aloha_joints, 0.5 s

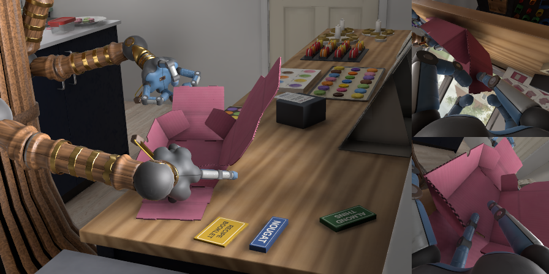R joints 44 33 -57 61 97 -96 -11, 634 -131 840, -23 92 -33, 97 24 0, 195, tips 0 -149 154, 32 6 190, -11 126 170, -19 1 186. L joints 7 -32 3 136 48 -54 -66, 508 151 935, 78 -47 -41, -20 43 -88, 15, tips 0 0 178, 35 0 132, 0 -35 132, -34 0 132. Torso joints 417. Base. Camera 1238 -1339 1411, -38 86 -34, 92 39 -5
[0.123, -0.557, 0.048, 2.365, 0.836, -0.947, -1.144, 0.08, 0.000, 0.000, 0.178, 0.035, 0.000, 0.132, 0.000, -0.035, 0.132, -0.034, 0.000, 0.132, 0.766, 0.577, -0.997, 1.060, 1.696, -1.681, -0.196, 1.00, 0.000, -0.149, 0.154, 0.032, 0.006, 0.190, -0.011, 0.126, 0.170, -0.019, 0.001, 0.186, 0.417, 0.000, 0.000, 0.000]

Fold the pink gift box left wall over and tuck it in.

[0.124, -0.519, -0.041, 2.393, 0.687, -0.974, -1.025, 0.08, 0.000, -0.001, 0.178, 0.034, 0.000, 0.132, 0.000, -0.035, 0.132, -0.034, 0.000, 0.132, 0.741, 0.583, -0.989, 1.008, 1.723, -1.694, -0.235, 1.00, 0.000, -0.149, 0.154, 0.032, 0.006, 0.190, -0.009, 0.124, 0.172, -0.034, 0.002, 0.191, 0.416, 0.000, 0.000, 0.000]
